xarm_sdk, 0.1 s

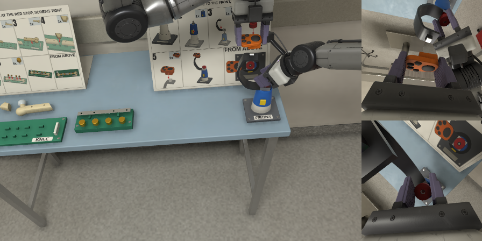R 139 -95 947, 38 52 -77, 81 -59 0, 31. L 135 -42 1099, -34 -1 -94, 3 -100 0, 55. Camera -539 96 1637, 61 7 -79, 1 -100 -8
right.set_servo_cartesian([139.1, -95.3, 946.6, 180.0, -39.9, 53.9])
right.set_gripper_position(276)
left.set_servo_cartesian([134.7, -41.8, 1099.0, -179.9, 19.9, 1.7])
left.set_gripper_position(496)

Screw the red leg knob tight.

right.set_servo_cartesian([140.3, -95.1, 946.1, 180.3, -39.9, 50.5])
right.set_gripper_position(13)
left.set_servo_cartesian([135.0, -41.9, 1099.1, -179.9, 19.8, 1.7])
left.set_gripper_position(406)
